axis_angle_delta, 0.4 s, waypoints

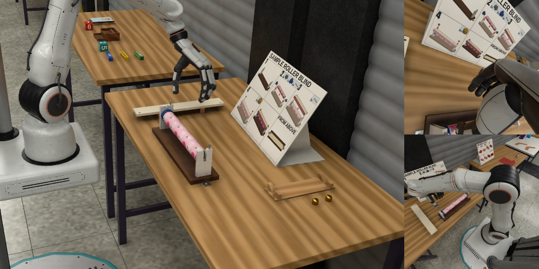R 575 132 167, -24 -7 -97, 81 -57 -16, 77, tips 21 17 177, 30 115 179, 6 115 178, -18 116 173, -39 119 155. Base. Camera -97 -1379 879, 38 79 -47, 91 -41 5

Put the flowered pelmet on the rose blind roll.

position: 2.2 8.1 -1.3; rotation: -0.03 -0.26 -0.97 25.6; gripper: 7.7; thumb: 0.0 0.0 0.0; index: 0.0 0.0 0.0; ring: 0.0 0.0 0.0; little: 0.0 0.0 0.0
base: 0.0 0.0 0.0
